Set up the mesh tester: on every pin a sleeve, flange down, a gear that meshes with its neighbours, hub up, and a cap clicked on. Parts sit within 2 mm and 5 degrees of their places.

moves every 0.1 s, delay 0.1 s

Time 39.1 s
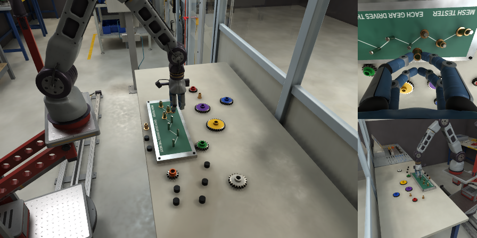C537 R494651476500600500482500598011t518487647i518514647m482507644r482494644e433517472

R498500492r500504498
R499500497t500507497i500490496m500498499r500501499
R500500499499500500500t500504498i500494498m500502501r500497501
hold
Rm500502501
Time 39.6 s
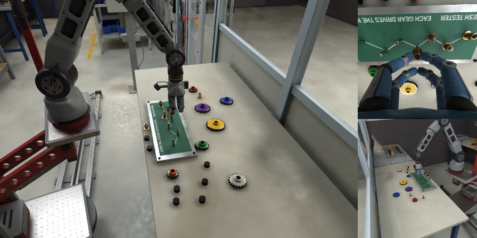C537 R493651472500600500482500598011t518487647i518514647m482507644r482492644e432516469

hold
R501502499
R501505498i500493498m500499500r500501500
R500507499
R499508500t500505498
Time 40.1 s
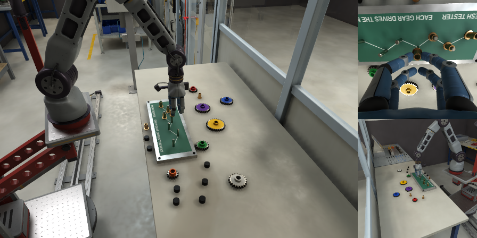C537 R493652472500600500482500598012t518487647i518514647m482508645r482492645e432516469

R499511500
R500514500
R500515500
R500515500t500504499m500501500r500499500
R501514500i500493497
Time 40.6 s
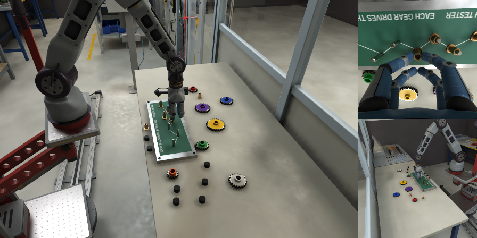C537 R493658472500600500482500598012t518487646i518515647m482508645r482492645e437519470

R501510499
R500505499
hold
R500500500i500491497r500501500
Rt500503499i500492498r500500501
Rt500501499i500496499r500499500
R500499499t500501500i500501500r500499500
Rt500499500m500501500
